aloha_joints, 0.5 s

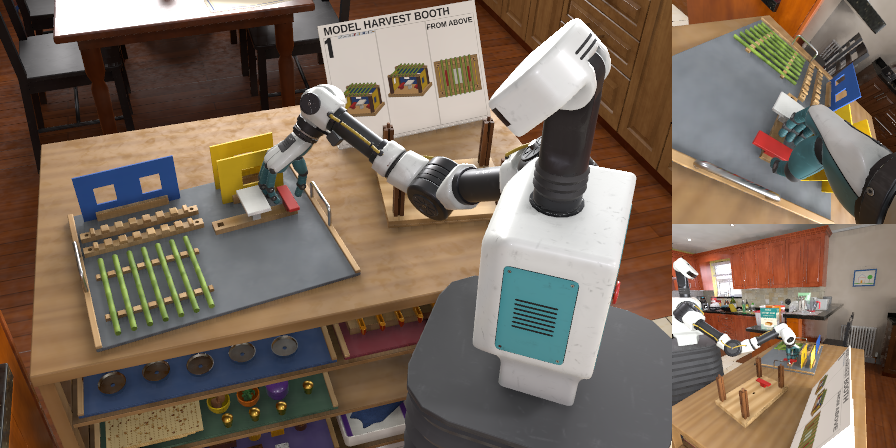R joints 44 27 69 52 -91 -47, 587 -362 57, -2 3 -100, 71 70 1, 36, tips 15 22 124, 21 72 125, 4 72 125, -12 73 122, -28 75 110. Torso joints 355. Base. Camera -46 818 1076, 31 -70 -64, -92 -39 -2
[0.772, 0.472, 1.206, 0.909, -1.585, -0.825, 0.37, 0.015, 0.022, 0.124, 0.021, 0.072, 0.125, 0.004, 0.072, 0.125, -0.012, 0.073, 0.122, -0.028, 0.075, 0.110, 0.355, 0.000, 0.000, 0.000]

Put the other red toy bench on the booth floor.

[0.769, 0.467, 1.187, 0.906, -1.568, -0.841, 0.37, 0.015, 0.022, 0.124, 0.021, 0.072, 0.125, 0.004, 0.072, 0.125, -0.012, 0.072, 0.122, -0.028, 0.075, 0.110, 0.355, 0.000, 0.000, 0.000]
